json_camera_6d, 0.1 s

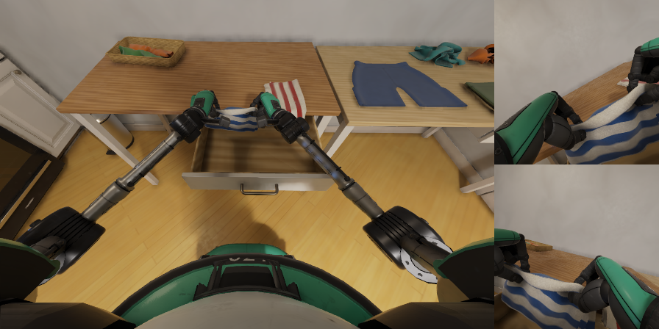R 18 -210 621, -55 -4 83, 0 -100 -5, 0, tips 16 34 124, 17 49 125, 6 45 63, -10 43 56, -22 42 51. L -113 -211 620, 19 -6 98, 0 100 6, 2, tips 15 -29 125, 18 -48 125, 6 -45 64, -10 -43 56, -22 -42 51. Base. Head 0 52. Camera 1294, 0 -52 -85
{"right": {"position": [0.018, -0.210, 0.621], "rotation": [-0.836, 0.027, -0.549, 0.002, -0.999, -0.052], "gripper": 0.000, "thumb": [0.016, 0.034, 0.124], "index": [0.017, 0.049, 0.125], "middle": [0.006, 0.045, 0.063], "ring": [-0.010, 0.043, 0.056], "little": [-0.022, 0.042, 0.051]}, "left": {"position": [-0.113, -0.211, 0.620], "rotation": [0.982, 0.007, -0.188, 0.004, 0.998, 0.059], "gripper": 0.002, "thumb": [0.015, -0.029, 0.125], "index": [0.018, -0.048, 0.125], "middle": [0.006, -0.045, 0.064], "ring": [-0.010, -0.043, 0.056], "little": [-0.022, -0.042, 0.051]}, "base": [0.000, 0.000, 0.000], "head": [-0.001, 0.906]}

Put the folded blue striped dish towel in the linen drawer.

{"right": {"position": [0.019, -0.200, 0.637], "rotation": [-0.836, 0.026, -0.549, 0.002, -0.999, -0.051], "gripper": 0.000, "thumb": [0.017, 0.054, 0.118], "index": [0.020, 0.032, 0.117], "middle": [0.006, 0.045, 0.063], "ring": [-0.010, 0.043, 0.056], "little": [-0.021, 0.041, 0.051]}, "left": {"position": [-0.112, -0.202, 0.637], "rotation": [0.984, 0.004, -0.176, 0.006, 0.998, 0.059], "gripper": 0.000, "thumb": [0.016, -0.042, 0.122], "index": [0.019, -0.039, 0.121], "middle": [0.006, -0.045, 0.064], "ring": [-0.011, -0.043, 0.057], "little": [-0.022, -0.042, 0.051]}, "base": [0.000, 0.000, 0.000], "head": [0.000, 0.905]}
